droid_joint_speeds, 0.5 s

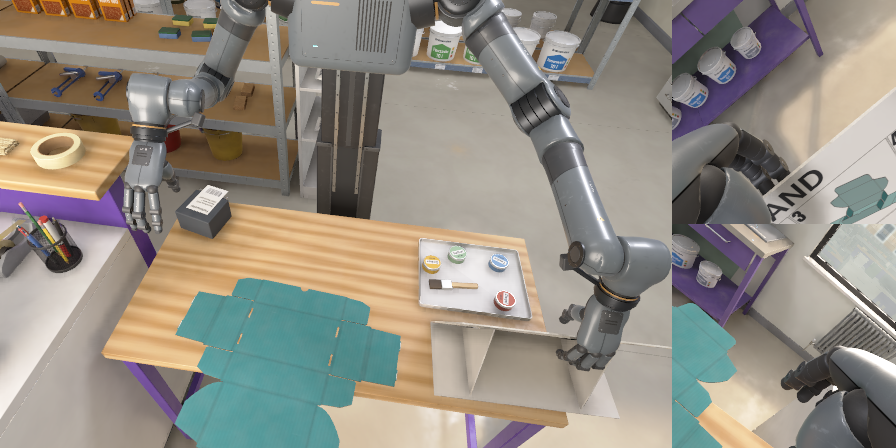R joints -9 29 2 129 23 -80 14, 480 -339 1153, 0 0 -100, 100 -1 0, 96, tips 17 -13 122, 29 106 123, 6 107 125, -18 107 121. L joints 33 48 -23 56 56 -68 -5, 597 496 1039, -38 1 -93, -93 2 38, 50, tips 17 -14 124, 27 -80 125, 6 -80 125, -16 -80 121. Torso joints 921. Base. Camera 1028 69 1752, -68 -6 -73, -12 99 3

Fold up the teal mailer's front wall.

[-0.01, -0.02, -0.03, 0.03, -0.05, -0.01, 0.04, 0.00, 0.000, 0.000, 0.000, 0.000, 0.000, 0.000, 0.000, 0.000, 0.000, 0.000, 0.000, 0.000, 0.06, 0.08, 0.06, 0.20, 0.01, -0.18, 0.08, 0.48, 0.000, 0.000, 0.000, 0.000, 0.000, 0.000, 0.000, 0.000, 0.000, 0.000, 0.000, 0.000, 0.000, 0.000, 0.000, 0.000]
